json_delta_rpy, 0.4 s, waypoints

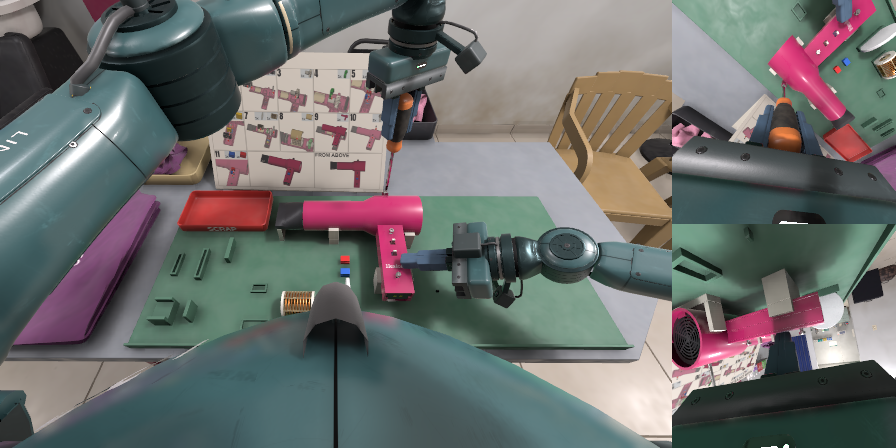R 354 -124 93, 24 86 -46, -96 27 0, 0. L 529 -103 236, 0 0 -100, -52 85 0, 29. Base. Head 0 52. Camera 105 0 508, 62 0 -78, 0 -100 0

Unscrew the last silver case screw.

{"right": {"position": {"x": -0.3, "y": -1.0, "z": -3.0}, "rotation": {"roll": -0.4, "pitch": 0.3, "yaw": 0.0}}, "left": {"position": {"x": 1.2, "y": -1.8, "z": 0.3}, "rotation": {"roll": 0.3, "pitch": -0.1, "yaw": -54.8}, "grip": 0.00}}
